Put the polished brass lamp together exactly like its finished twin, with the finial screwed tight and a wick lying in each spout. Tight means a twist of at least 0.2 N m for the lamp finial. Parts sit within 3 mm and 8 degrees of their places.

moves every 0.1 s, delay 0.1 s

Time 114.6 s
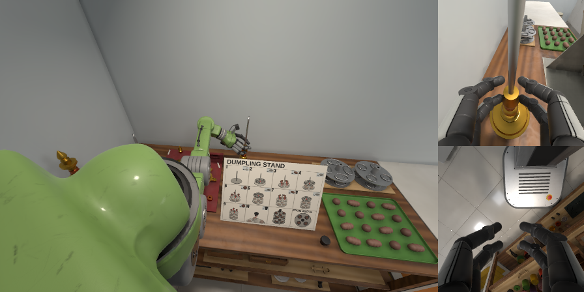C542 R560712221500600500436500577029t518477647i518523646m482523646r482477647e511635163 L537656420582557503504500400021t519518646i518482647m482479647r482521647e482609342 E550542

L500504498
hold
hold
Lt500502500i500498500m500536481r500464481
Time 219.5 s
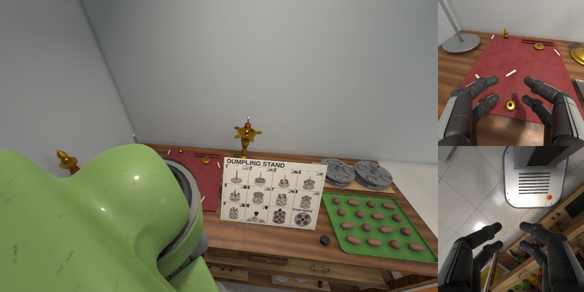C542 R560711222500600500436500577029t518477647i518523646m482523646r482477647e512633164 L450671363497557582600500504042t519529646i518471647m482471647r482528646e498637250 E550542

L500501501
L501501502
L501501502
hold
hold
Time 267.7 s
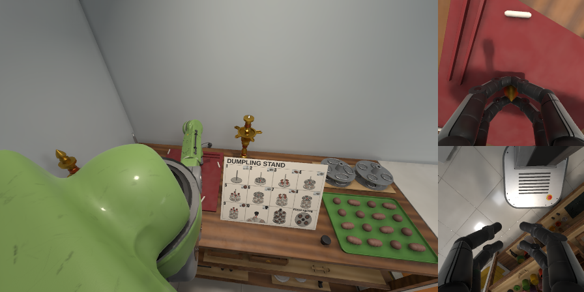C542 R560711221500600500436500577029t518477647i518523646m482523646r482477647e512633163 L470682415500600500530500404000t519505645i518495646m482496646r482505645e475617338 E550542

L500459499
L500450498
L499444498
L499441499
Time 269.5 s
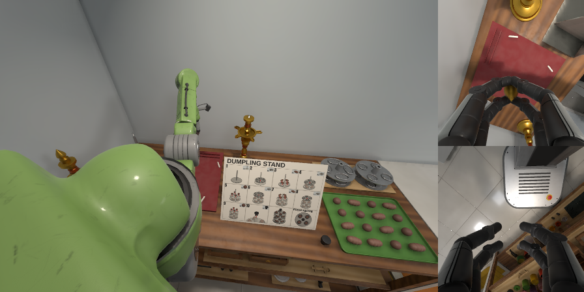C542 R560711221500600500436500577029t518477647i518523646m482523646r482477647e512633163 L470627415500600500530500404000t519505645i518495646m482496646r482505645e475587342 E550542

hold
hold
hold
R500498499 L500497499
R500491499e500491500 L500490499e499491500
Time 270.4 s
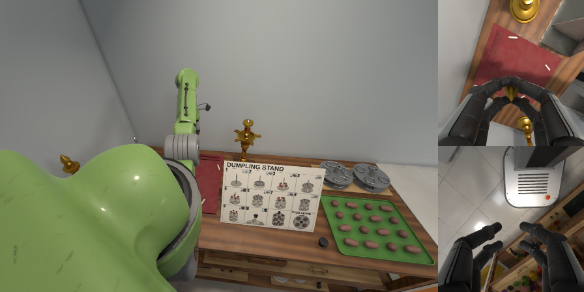C542 R560710221500600500436500577029t518477647i518523646m482523646r482477647e512634163 L470626415500600500530500404000t519505645i518495646m482496646r482505645e475587341 E550542

R500478499e501478500 L500476498e499478500
R500484499e501479501 L500483499e499483499
R500492499e501487501 L500491499
hold
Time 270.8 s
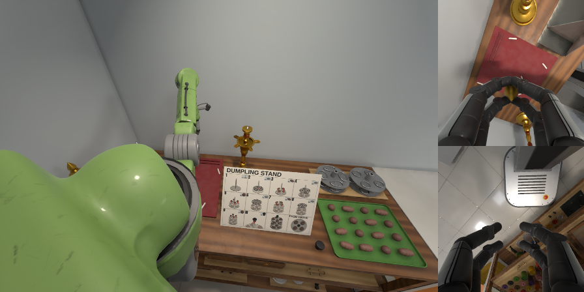C542 R560711221500600500436500577029t518477647i518523646m482523646r482477647e512634163 L470627415500600500530500404000t519505645i518495646m482496646r482505645e475587341 E550542

hold
hold
hold
hold
B506496500
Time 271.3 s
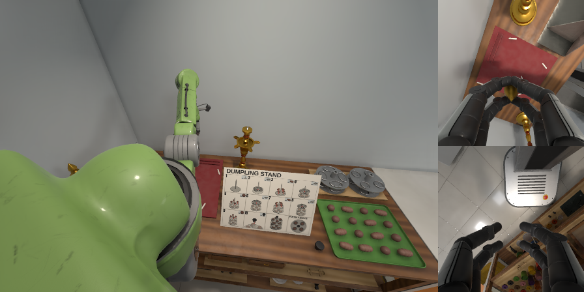C542 R560711221500600500436500577029t518477647i518523646m482523646r482477647e512633163 L470627415500600500530500404000t519505645i518495646m482496646r482505645e475587341 E550542

B518488499
B532479498
B541473498
R508502500 L511499501500500501500 B546470498
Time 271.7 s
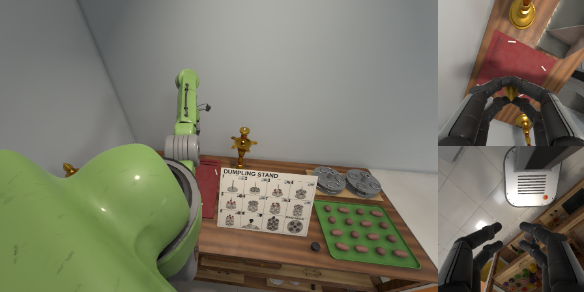C542 R562710222501600500436501577029t518477647i518523646m482523646r482477647e516633164 L472627415501600500530500404000t519505645i518495646m482496646r482505645e479587341 E550542

B546470497
B540474497
B529481498
B515490500
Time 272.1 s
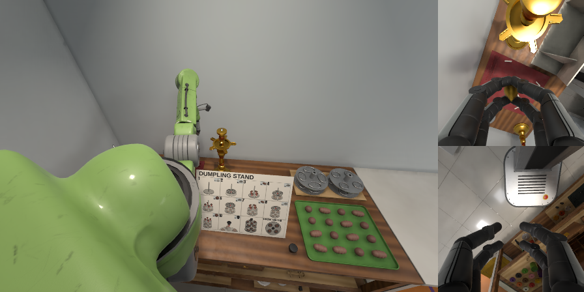C542 R558711221499600500436500577029t518477647i518523646m482523646r482477647e508632163 L469627415499600500530500404000t519505645i518495646m482496646r482505645e471587341 E550542

hold
hold
hold
hold
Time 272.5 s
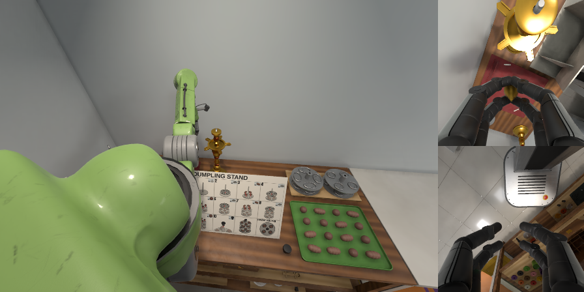C542 R559711221500600500436500577029t518477647i518523646m482523646r482477647e511632163 L469627415500600500530500405000t519505645i518495646m482496646r482505645e474587341 E550542

hold
hold
hold
hold
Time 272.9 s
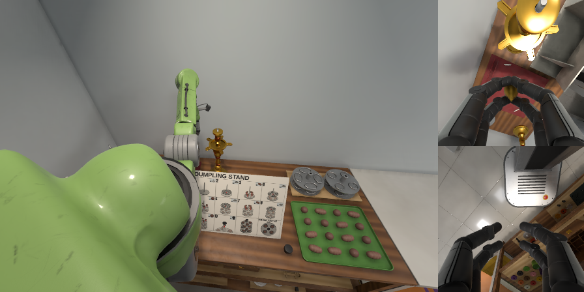C542 R559711221500600500436500577029t518477647i518523646m482523646r482477647e511633163 L470627415500600500530500404000t519505645i518495646m482496646r482505645e474587341 E550542

hold
L502493502501496498500
L510485506501493497500
L520474507501496498500
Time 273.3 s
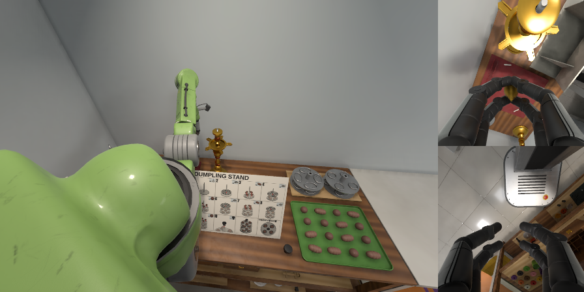C542 R560711221500600500436500577029t518477647i518523646m482523646r482477647e512633163 L471626416501600500532500405000t519505645i518495646m482496646r482505645e475586342 E550542

L528467505501503499500
L534466499500514501500
L535471494500523503500
L530480493500521502500
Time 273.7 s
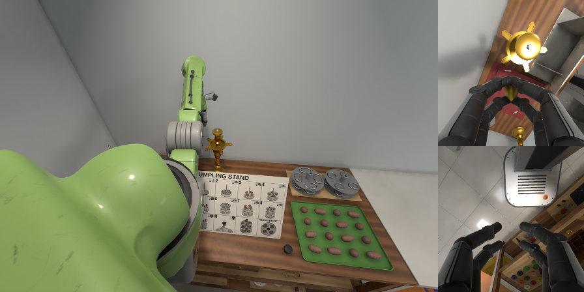C542 R560711221500600500436500577029t518477647i518523646m482523646r482477647e511633163 L481615418502600500527500404000t519505645i518495646m482496646r482505645e479575344 E550542

L522490494500514501500
L511496496
hold
L500499498
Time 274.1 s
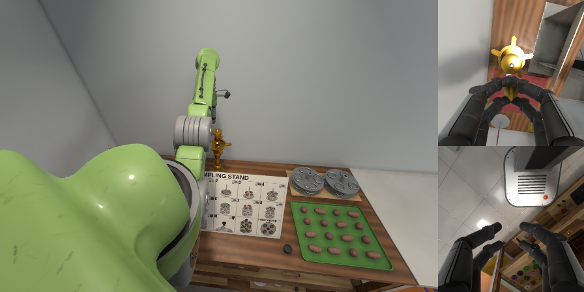C542 R559711221500600500436500577029t518477647i518523646m482523646r482477647e511633163 L490610416500600500505500400000t519505645i518495646m482496646r482505645e484572343 E550542

hold
L500498498
hold
hold
hold
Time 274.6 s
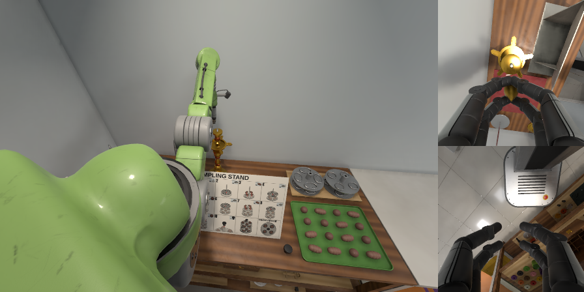C542 R560711221500600500436500577029t518477647i518523646m482523646r482477647e511633163 L491610416500600500506500400000t519505645i518495646m482496646r482505645e484572343 E550542

L506499499
L513499499
L518500499500501500500
L518500499e509503502
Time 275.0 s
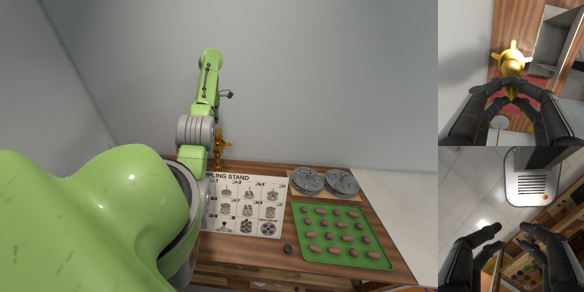C542 R560711221500600500436500577029t518477647i518523646m482523646r482477647e512633163 L494610416500600500506500400000t519505645i518495646m482496646r482505645e486572343 E550542

L513502499e507505501
Re500500500 L507504498e503506501
L502505498
L500506498
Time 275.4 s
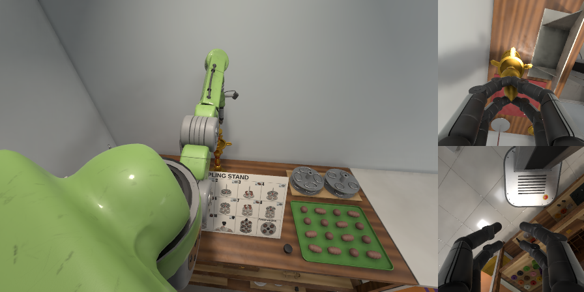C542 R559710221500600500436500577029t518477647i518523646m482523646r482477647e511633163 L499612416500600500505500400000t519505645i518495646m482496646r482505645e488573344 E550542

L500508498
L501508498500503500500
L501504499500520500500
L500500499500539500500
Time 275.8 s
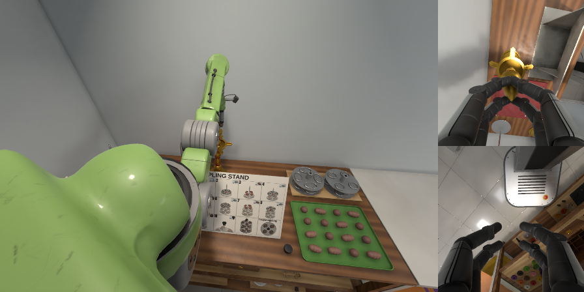C542 R560710221500600500436500577029t518477647i518523646m482523646r482477647e512632163 L499615416500600500500500400000t519504645i518495646m482496646r482505645e488576344 E550542

L500499498500549500500
L499499498500552500500e500503501
L499499498500552500500t500474482e500499499
L499499498500551500500
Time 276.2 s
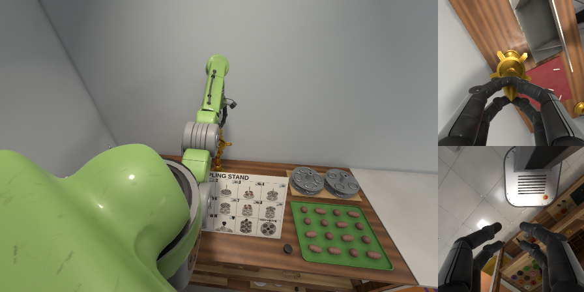C542 R559711221500600500436500577029t518477647i518523646m482523646r482477647e511633163 L499616417500600500435500424000t519504645i518495646m482496646r482505645e488579345 E550542

L500499498500551500500e500501501
L499499498500551500500t499474482e500500500
L499499498500551500500e500499500
L499499498500551500500e500500500
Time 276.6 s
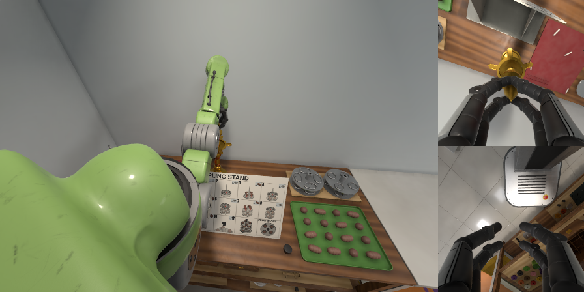C542 R559711221500600500436500577029t518477647i518523646m482523646r482477647e511633163 L499616417500600500401500487000t519504645i518495646m482496646r482505645e488579345 E550542

L500499498500552500500e500499500
L499499498500552500500e500500501
L499499498500551500500e500501501
L499499498500551500500e500501501
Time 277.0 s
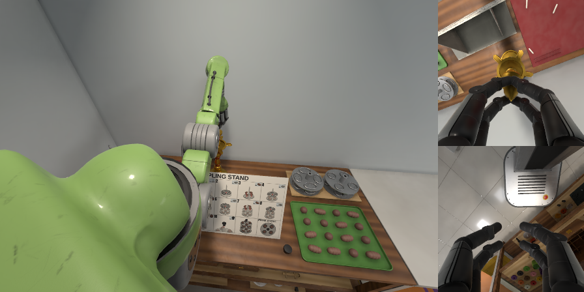C542 R559711221500600500436500577029t518477647i518523646m482523646r482477647e511632163 L499616417500600500419500558000t519504645i518495646m482496646r482505645e488579345 E550542

L499499498500551500500e500500500
L499499499500551500500e500500500
L499499499501551500500e500500500
L499499498501551500500e500500500
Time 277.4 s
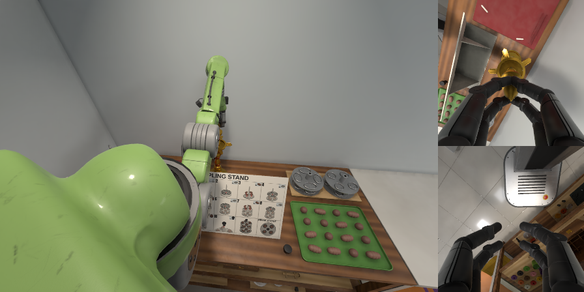C542 R559711221500600500436500577029t518477647i518523646m482523646r482477647e511633163 L499616417500600499479500598000t519504645i518495646m482496646r482505645e488579345 E550542

L499499498500552500500
Re500501500 L500499499500552500500e500499500
L500499499500551500500
L499499498500548500500
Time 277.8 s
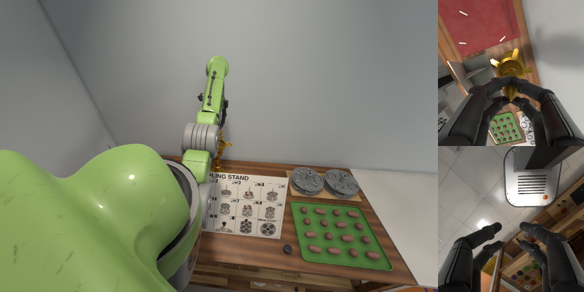C542 R559711221500600500436500577029t518477647i518523646m482523646r482477647e511633163 L499616417500600500552500586000t519504645i518495646m482496646r482505645e488579345 E550542

L499499499500531500500
hold
hold
hold
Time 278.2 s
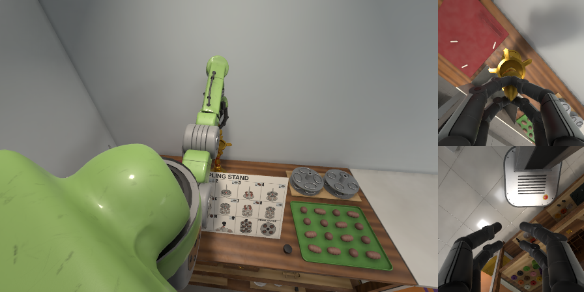C542 R559711222500600500436500577029t518477647i518523646m482523646r482477647e511633164 L499616417500600500579501561000t519504645i518495646m482496646r482505645e488581345 E550542

Lt499474483i500540470m500539470r500462472
Lt499483489i500529480m500529480r500472482
Lt499501498i500506495m500505495r500495496
Lt500514501i500487500m500487500r500513501
Lt500514501i500485501m500485500r500515501
Lt500511502i500484503m500487502r500515503
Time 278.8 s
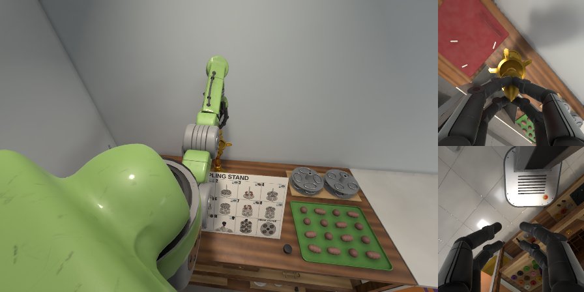C542 R559711222500600500436500577029t518477647i518523646m482523646r482477647e512633164 L499617417500600500579501562000t519509645i518494644m482493645r482506644e489581345 E550542

Li500491502m500492501
Li500497501r500503501
L501498497500497500500m500499500
L501498498500479500500r500499500
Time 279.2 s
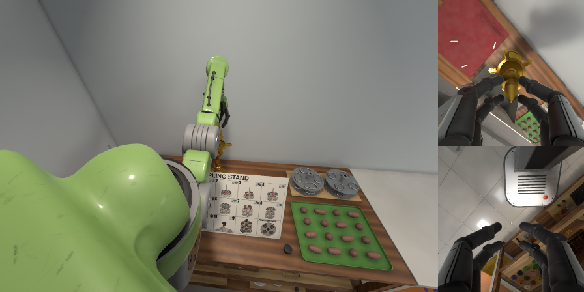C542 R560711221500600500436500577029t518477647i518523646m482523646r482477647e512633163 L499616417500600500579501562024t519520647i518480647m482480647r482521647e489581345 E550542

L500498498501459500500
L499498499501449500500
L500498499500447500500
L500497499500447500500e500493499
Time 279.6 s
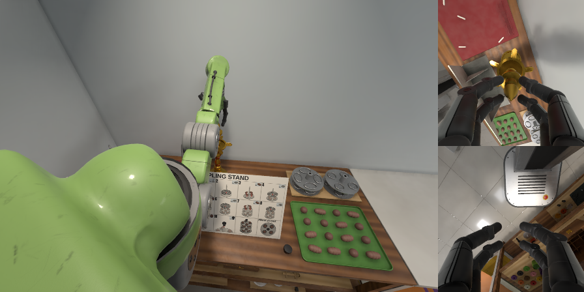C542 R559711221500600500436500577029t518477647i518523646m482523646r482477647e511633163 L499616417500600500541500591024t519520647i518480647m482480647r482520647e488578344 E550542

L500497498500447500500e500500500
L500498498501447500500e500502500
L500498498501447500500e500499500
L500499498500447500500e500500500
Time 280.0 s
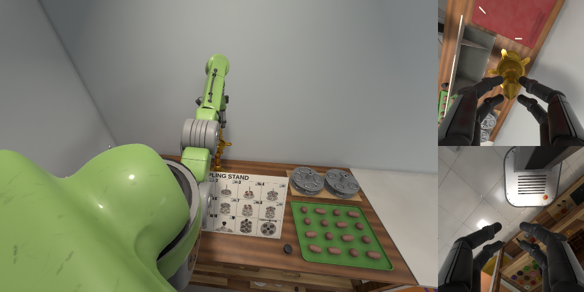C542 R559711221500600500436500577029t518477647i518523646m482523646r482477647e512633163 L499615417500600500465500594024t519520647i518480647m482480647r482520647e488575344 E550542

L500499498500447500500e500500501
L500499498500447500500e500500501
L500499498500446500500e500500501
L499498498500446500500e500500501
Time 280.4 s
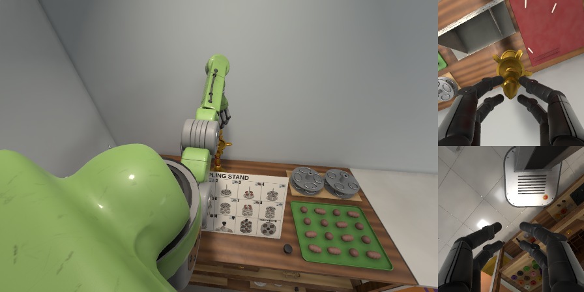C542 R559711221500600500436500577029t518477647i518523646m482523646r482477647e512633163 L499615417500600500410500543024t519520647i518480647m482480647r482520647e489576344 E550542

L499498498500447500500e500500500
L500498498501447500500e500499500
L500499498501447500500e500500500
L500499498500447500500e500500501
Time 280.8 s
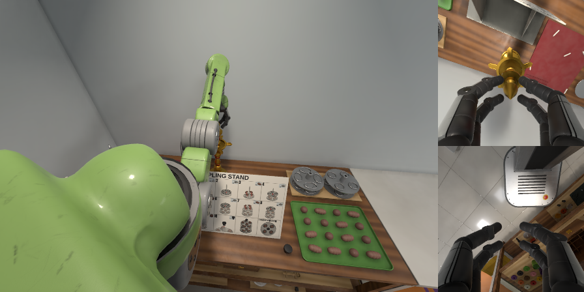C542 R560711221500600500436500577029t518477647i518523646m482523646r482477647e511633163 L499615417500600500406500467024t519520647i518480647m482480647r482520647e488575344 E550542

L500499498500447499500e500500501
L500499499500446500500e500500501
L500499499500446500500e500500500
L500498498501447500500e500500500
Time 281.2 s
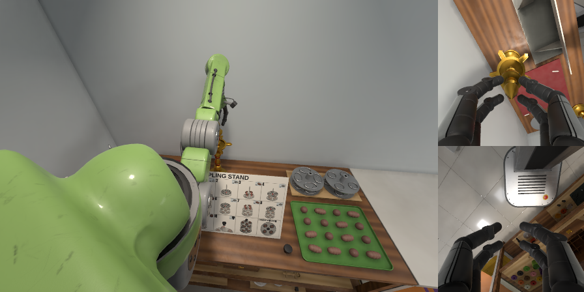C542 R559711221500600500436500577029t518477647i518523646m482523646r482477647e512633163 L499615417500600500456499410024t519520647i518480647m482480647r482520647e488575344 E550542

L499498498501447500500e500501499
L500499498500447500500e500500500
L500499498500447500500e500500501
L500499498500447500500e500500500
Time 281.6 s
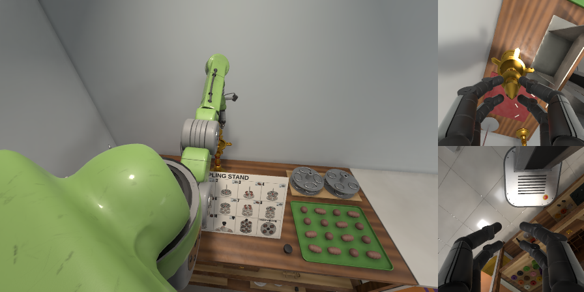C542 R559711221500600500436500577029t518477647i518523646m482523646r482477647e511633163 L499615417500600500531500405024t519520647i518480647m482480647r482520647e488575344 E550542

L500499498501447500500e500501500
L500498498501447500500e500500499
L500498498500450500500e500499500
L500498498500468500500
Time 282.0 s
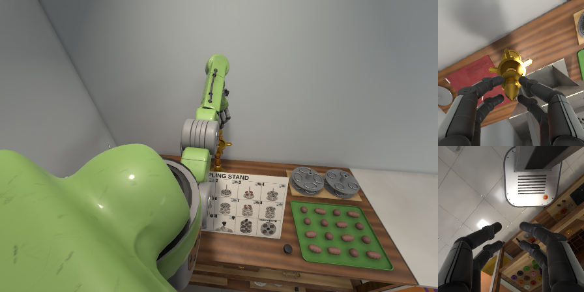C542 R560711221500600500436500577029t518477647i518523646m482523646r482477647e512633163 L499615417500600500589500454024t519520647i518480647m482480647r482520647e488575344 E550542

hold
hold
L500499498500500500500
hold
